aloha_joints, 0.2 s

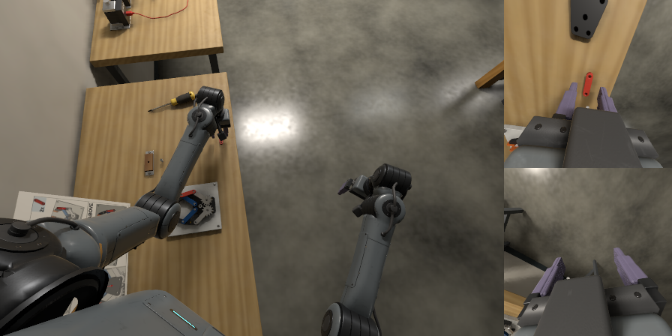R joints 19 -3 -7 79 -2 -98 9, 536 -177 69, 0 0 -100, 0 -100 0, 94. L joints 15 4 12 79 4 -94 24, 508 364 42, 0 0 -100, 65 -76 0, 40. Torso joints 609. Base. Camera 206 29 836, 29 18 -94, 53 -85 0
[0.259, 0.068, 0.216, 1.380, 0.067, -1.646, 0.415, 0.43, 0.324, -0.046, -0.123, 1.376, -0.034, -1.703, 0.165, 1.00, 0.609, 0.000, 0.000, 0.000]

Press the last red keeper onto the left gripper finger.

[0.258, 0.065, 0.218, 1.331, 0.067, -1.596, 0.414, 0.28, 0.324, -0.046, -0.123, 1.376, -0.034, -1.703, 0.165, 1.00, 0.609, 0.000, 0.000, 0.000]
